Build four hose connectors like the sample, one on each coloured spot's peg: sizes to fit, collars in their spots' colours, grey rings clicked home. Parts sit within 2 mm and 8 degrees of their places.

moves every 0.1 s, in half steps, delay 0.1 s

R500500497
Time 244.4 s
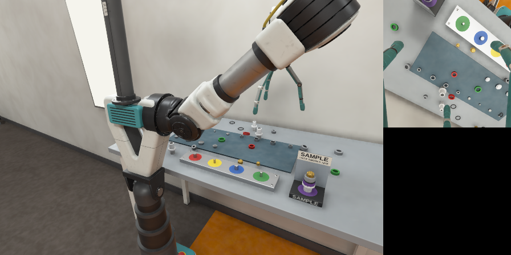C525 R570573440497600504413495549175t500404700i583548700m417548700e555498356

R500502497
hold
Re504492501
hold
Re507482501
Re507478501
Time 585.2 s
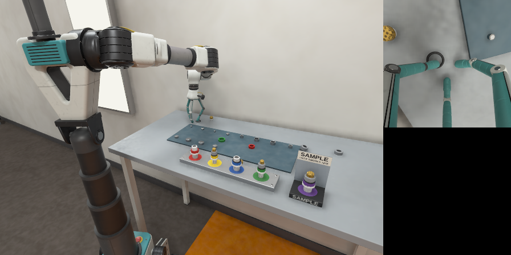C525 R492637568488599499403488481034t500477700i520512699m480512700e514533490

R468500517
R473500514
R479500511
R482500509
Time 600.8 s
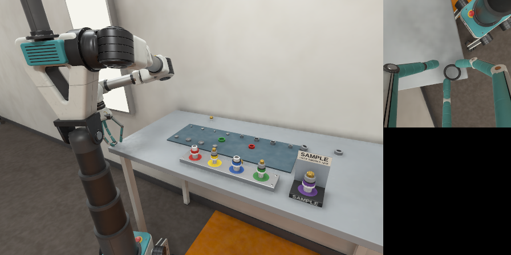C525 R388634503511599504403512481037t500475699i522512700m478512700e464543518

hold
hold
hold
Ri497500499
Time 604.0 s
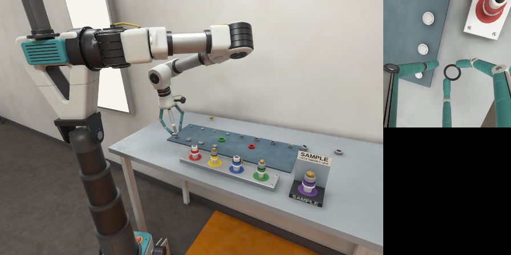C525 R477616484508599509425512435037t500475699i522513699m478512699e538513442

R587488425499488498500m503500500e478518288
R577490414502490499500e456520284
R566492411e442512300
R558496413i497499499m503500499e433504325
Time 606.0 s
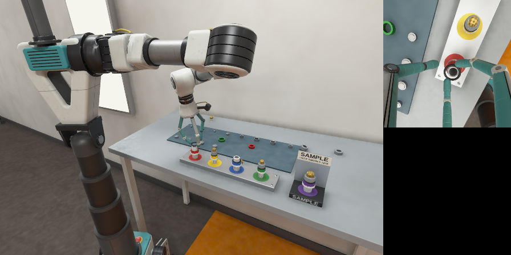C525 R500616458508599510430513430037t500475699i522512699m478513700e522514376

hold
R502502499m503499499
R501504497
R501506497
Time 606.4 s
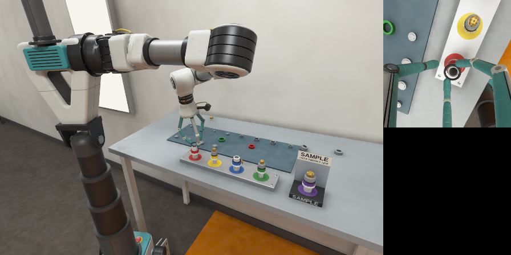C525 R500617458508599510430513430037t500475699i522512700m479512699e522514376

R500508496
R500508496m503499500
Ri496500499
hold
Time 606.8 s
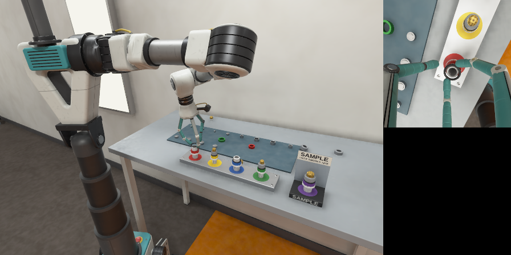C525 R500618457508599510430513430037t500475699i522513700m479512699e522514376

hold
Rm503500499
hold
Ri497499499
hold
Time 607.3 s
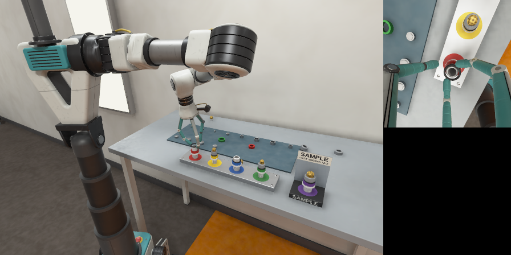C525 R500618457508599510430513430037t500475699i521513700m478512700e522514376

R500502500
R500504500
R500506500
R502506499
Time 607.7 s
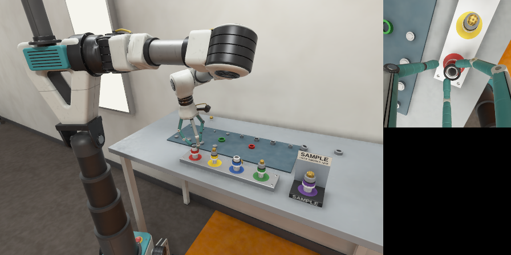C525 R500618457508599510430513430037t500475699i521512699m478512699e522514376

R502508499m504501499
R502508499
R502510499
R502510499
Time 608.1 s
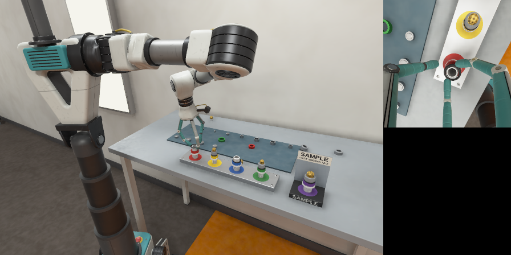C525 R500619457508599510430513430037t500475699i522512699m479513699e523514377

R502512499
R502512499m503499500
R502510499
R501508497i497500499
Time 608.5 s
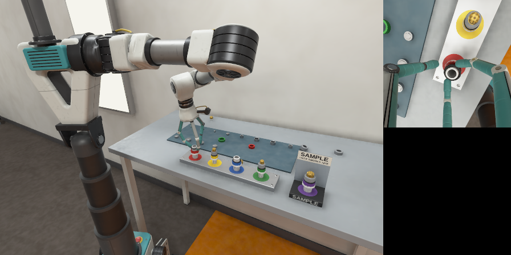C525 R500621458508599510430513430037t500475699i522512699m478513700e523514378

hold
Rm503499499
hold
hold
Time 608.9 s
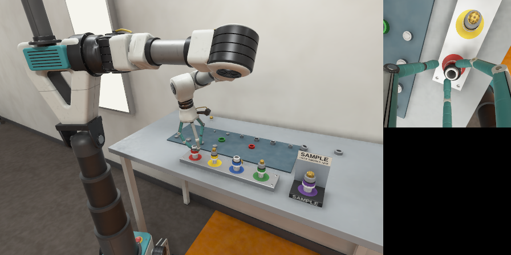C525 R500621457508599510430513430037t500475699i522513699m478513700e524514378

Rm503499499
Rt500494500i503503499m497502499
Rt500493501i504504500m496503500
Rt500495500i505504500m495504499
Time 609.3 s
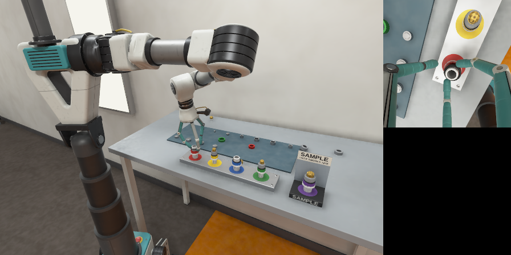C525 R500621457508599510430513430039t500474699i522513699m478513699e524514378

Ri503501501m497502500
hold
Rm499500501
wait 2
R503490501496500502500
R506480503496500505500
